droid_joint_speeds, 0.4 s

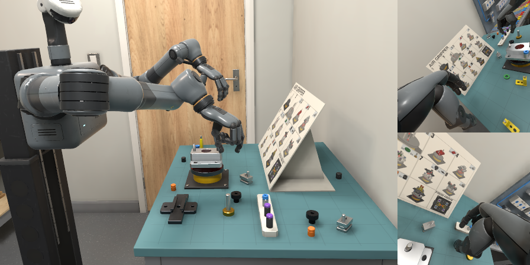R joints 82 65 -83 123 51 -81 99, 583 -124 143, 3 -2 -100, 95 -30 4, 17, tips 16 23 124, 26 69 125, 6 44 75, -13 41 66. L joints 17 72 6 128 78 -82 17, 515 291 222, 0 -1 -100, -91 43 0, 60, tips 17 -8 124, 27 -84 125, 6 -85 125, -16 -85 121. Torso joints 626. Base. Camera 595 -1046 467, -10 95 -28, 99 9 -6

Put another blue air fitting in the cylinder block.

[-0.12, 0.16, -0.03, -0.49, 0.08, 0.52, -0.54, 0.82, 0.000, 0.000, 0.000, 0.000, 0.000, 0.000, 0.000, 0.000, 0.000, 0.000, 0.000, 0.000, 0.00, 0.00, 0.00, 0.00, 0.00, 0.00, 0.00, 0.38, 0.000, 0.000, 0.000, 0.000, 0.000, 0.000, 0.000, 0.000, 0.000, 0.000, 0.000, 0.000, 0.001, 0.000, 0.000, 0.000]
